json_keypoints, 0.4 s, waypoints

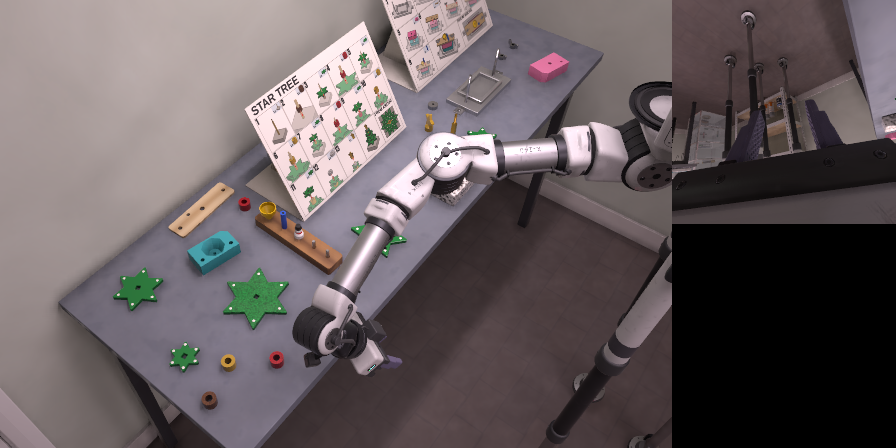R 495 434 869, -31 -54 -79, 87 -50 0, 50. Base. Camera 235 973 1948, 36 -53 -77, -83 -56 -1
{"arm": {"points": [532.2, 498.1, 963.6, 465.1, 451.1, 869.2, 525.7, 416.4, 869.3]}, "base": [0.0, 0.0, 0.000]}

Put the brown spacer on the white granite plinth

{"arm": {"points": [532.3, 498.3, 963.4, 465.2, 451.3, 869.0, 525.8, 416.6, 869.1]}, "base": [64.0, 66.3, 0.000]}
